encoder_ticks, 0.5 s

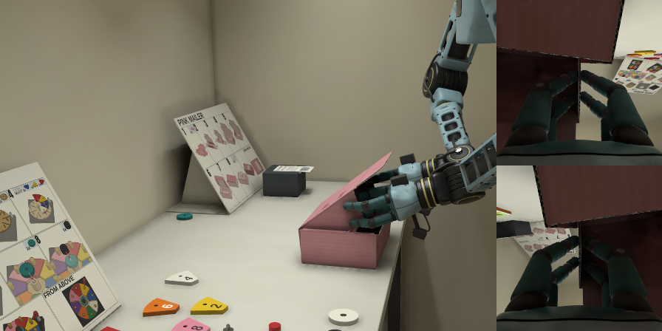R joints 21 16 -111 85 -51 -96 37, 313 -38 915, 95 -4 -30, 8 99 11, 0, tips 19 -6 130, 19 8 130, -19 7 130, -19 -6 131. L joints -26 30 -51 97 -92 -59 34, 310 161 914, 95 6 -30, -10 99 -11, 0, tips 18 7 131, 19 -7 130, -19 -7 131, -19 7 131. Torso joints 907. Base. Camera 87 1365 1263, 34 -92 -20, -94 -34 -4
2287,2227,785,3017,1463,955,2465,0,19,-6,130,19,8,130,-19,7,130,-19,-6,131,1754,2395,1464,3150,1000,1382,2435,0,18,7,131,19,-7,130,-19,-7,131,-19,7,131,907,0,0,2048

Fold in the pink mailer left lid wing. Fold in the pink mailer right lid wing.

2280,2217,780,2991,1448,952,2476,1,19,4,126,19,-4,124,-19,-6,124,-19,9,123,1761,2390,1455,3126,976,1373,2460,0,19,-3,126,19,7,124,-19,5,125,-19,-7,124,907,0,0,2048
